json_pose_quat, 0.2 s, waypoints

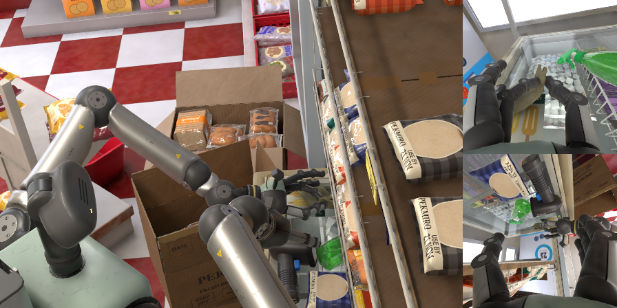R 413 -217 1007, 57 23 -79, -38 93 0, 122, tips 0 -71 145, 23 69 147, 0 69 147, -23 69 147. L 657 -109 873, 74 -63 -24, -67 -71 -22, 3, tips 0 15 147, 23 -61 150, 0 -6 143, -23 -68 149. Camera -379 -1018 2109, 52 60 -61, 69 -71 -11
{"right": {"position": [0.413, -0.217, 1.007], "rotation": [0.321, -0.184, 0.927, 0.061], "gripper": 0.122, "thumb": [0.000, -0.071, 0.145], "index": [0.023, 0.069, 0.147], "middle": [0.000, 0.069, 0.147], "ring": [-0.023, 0.069, 0.147]}, "left": {"position": [0.657, -0.109, 0.873], "rotation": [0.145, 0.705, -0.352, 0.598], "gripper": 0.003, "thumb": [0.000, 0.015, 0.147], "index": [0.023, -0.061, 0.150], "middle": [0.000, -0.006, 0.143], "ring": [-0.023, -0.068, 0.149]}}

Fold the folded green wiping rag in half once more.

{"right": {"position": [0.413, -0.218, 1.007]}, "left": {"position": [0.654, -0.112, 0.882], "rotation": [0.152, 0.710, -0.334, 0.601], "gripper": 0.000, "thumb": [0.000, 0.009, 0.145], "index": [0.023, -0.052, 0.152], "middle": [0.000, 0.001, 0.140], "ring": [-0.023, -0.059, 0.151]}}
